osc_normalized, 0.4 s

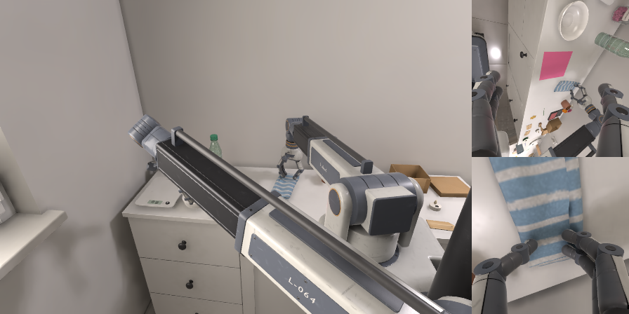R 222 -740 820, 5 -2 -100, 93 -37 5, 32, tips 0 -26 145, 12 23 147, -12 23 147. L 521 -327 1039, -21 -52 -83, 23 -85 47, 126, tips 0 75 145, 12 -74 147, -12 -74 147. Camera 242 363 1478, 18 -87 -46, -98 -18 -5

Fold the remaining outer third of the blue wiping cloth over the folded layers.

[0.026, -0.009, -0.002, 0.001, 0.008, 0.001, 0.21, 0.000, -0.042, -0.004, 0.000, 0.027, 0.000, 0.000, 0.026, 0.000, 0.000, 0.000, 0.000, 0.000, 0.000, 0.000, -1.00, 0.000, 0.000, 0.000, 0.000, 0.000, 0.000, 0.000, 0.000, 0.000]
